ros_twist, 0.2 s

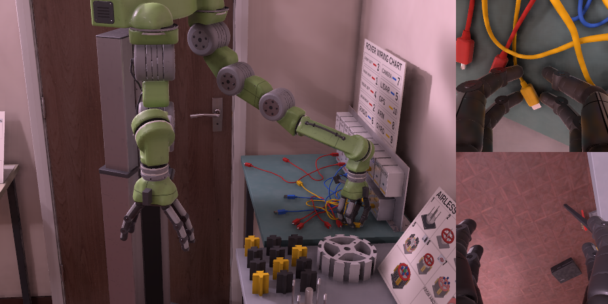R 297 -618 265, 0 0 -100, 100 7 0, 126, tips 18 -74 147, 18 74 147, -18 74 147, -18 -74 147. L 635 97 16, 1 -1 -100, 53 85 0, 21, tips 18 19 147, 18 -18 146, -18 -19 147, -18 19 147. Base. Camera 848 -1629 918, -33 87 -37, 93 36 1

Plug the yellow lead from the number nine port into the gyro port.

right_twist: {linear: {x: 0.000, y: 0.000, z: 0.000}, angular: {x: 0.00, y: 0.00, z: 0.00}}
right_gripper: {position: 0.126}
right_thumb: {thumb_x: 0.000, thumb_y: 0.000, thumb_z: 0.000}
right_index: {index_x: 0.000, index_y: 0.000, index_z: 0.000}
right_middle: {middle_x: 0.000, middle_y: 0.000, middle_z: 0.000}
right_ring: {ring_x: 0.000, ring_y: 0.000, ring_z: 0.000}
left_twist: {linear: {x: 0.000, y: 0.000, z: 0.000}, angular: {x: 0.00, y: 0.00, z: 0.00}}
left_gripper: {position: 0.027}
left_thumb: {thumb_x: 0.000, thumb_y: 0.000, thumb_z: 0.000}
left_index: {index_x: 0.000, index_y: -0.005, index_z: 0.004}
left_middle: {middle_x: 0.000, middle_y: 0.000, middle_z: 0.000}
left_ring: {ring_x: 0.000, ring_y: 0.000, ring_z: 0.000}
cmd_vel: {linear: {x: 0.000, y: 0.000}, angular: {z: 0.00}}
